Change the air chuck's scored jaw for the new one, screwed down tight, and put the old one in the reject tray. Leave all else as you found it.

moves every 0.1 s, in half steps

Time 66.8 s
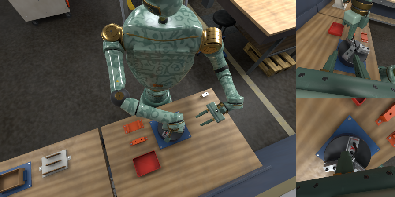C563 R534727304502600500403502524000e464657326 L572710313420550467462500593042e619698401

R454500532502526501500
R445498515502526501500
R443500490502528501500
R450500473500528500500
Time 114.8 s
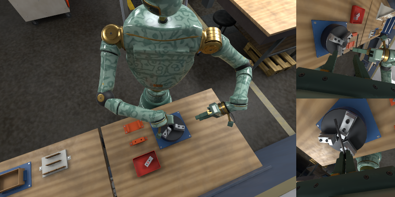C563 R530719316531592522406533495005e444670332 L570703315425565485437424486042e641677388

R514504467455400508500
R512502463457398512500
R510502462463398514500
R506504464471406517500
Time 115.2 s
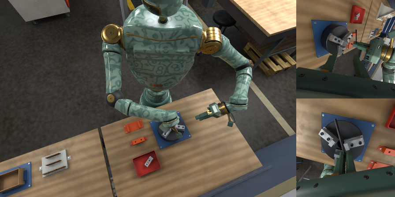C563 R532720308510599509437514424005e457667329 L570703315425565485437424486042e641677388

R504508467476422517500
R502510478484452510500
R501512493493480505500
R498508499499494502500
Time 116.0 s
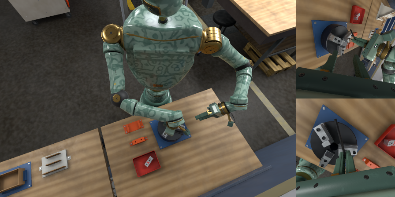C563 R533722304502600501462501407005e463666329 L570703315425565485437424486042e641677388

R499502502500498500500
R500504503500496500500
R500508503500494500500
R497510503498494499500
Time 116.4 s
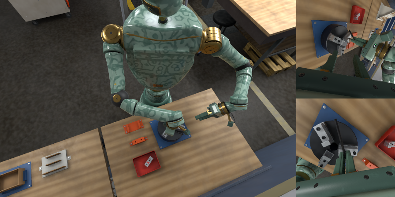C563 R533724304502600500465501406005e463667330 L570703314425565485437424486042e641677388

R499510502498498499500
R499508502500506500500
R498506499500518500500
R500504500500530500500
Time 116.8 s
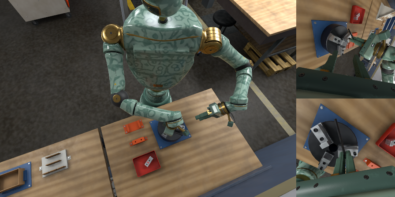C563 R532725304502600500458501409005e463668330 L570703314425565485437424486042e641677388

R498500499500542500500
R498500499500552500500
R497500497500568500500
R495500496500584500500
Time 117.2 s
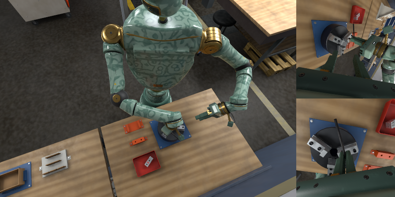C563 R532725303502600500423501437005e463667330 L570703314425565485437424486042e641677388

R494500498500598500500
R494500498500604500500
R493500499500606500500
R492500501500606500500
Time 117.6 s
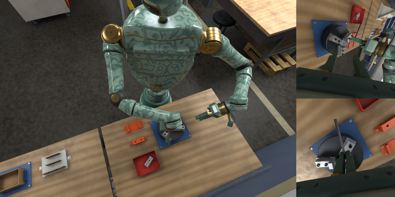C563 R530725303502600500400502509005e462665329 L570703315425565485437424486042e641677388

R493500502500606500500
R492500504500606500500
R493500505500606500500
R495500506502598501500
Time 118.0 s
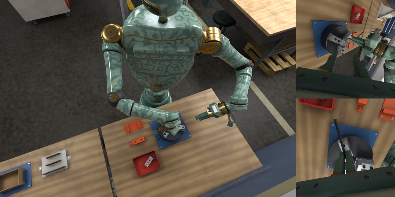C563 R529725304502600500436502577005e459663328 L570703315425565485437424486042e641677388

R496500505502578501500
R496500505502552501500
R497500503502526501500
hold
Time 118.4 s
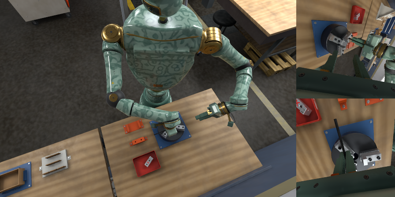C563 R529725304501600501465500594005e459662327 L570703314425565485437424486042e641677388

hold
R499500502499500502517
hold
R499500502500500500500
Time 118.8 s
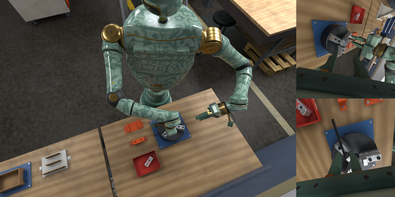C563 R529726304501600500465500594022e459662327 L570703315425565485437424486042e641677388

R500500500
R500498500
R500490500
R500480500
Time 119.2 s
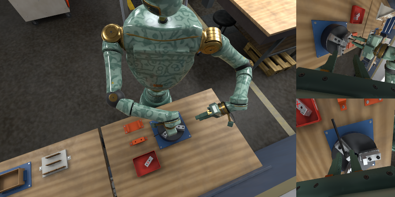C563 R529724304501600500465500594022e459662327 L570703314425565485437424486042e641677388

R498470499
R498466493
R495476481
R494492469500500500479
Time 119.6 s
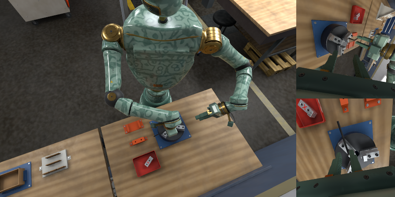C563 R528719301501600500465500594022e459658326 L570703315425565485437424486042e641677388

R492500468
R494500475
R496500486
hold
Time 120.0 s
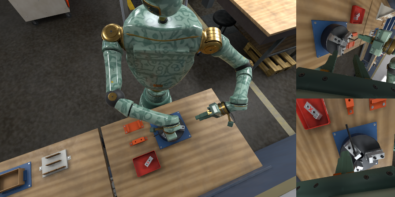C563 R527719297501600500465500594000e460658326 L570703314425565485437424486042e641677388

hold
hold
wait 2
R502512501
R503524500
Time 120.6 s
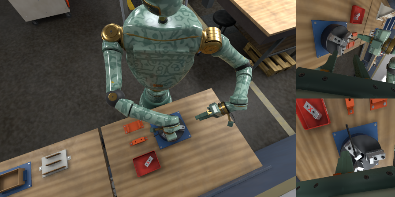C563 R527721297501600500465500594000e460658326 L570703315425565485437424486042e641677388

R503530500
R500530500
R495520503
R488508508
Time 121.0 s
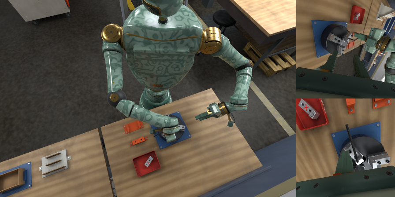C563 R527726297501600500465500594000e461662327 L570703314425565485437424486042e641677388

R483502515
R478500521
R481498533
R486498543
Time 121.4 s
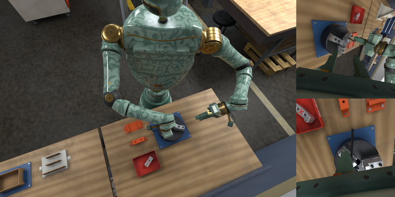C563 R523726302501600500465501594000e455662327 L570703314425565485437424486042e641677388

R498500550
R515500551
R535500543
R549500532501498498500
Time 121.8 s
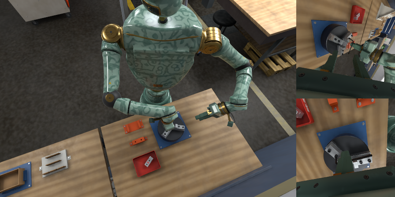C563 R527726312501600500465501594000e454663327 L569703315425565485437424486042e641677388

R557500510
R556498488
R545498467
R530498453500498500500
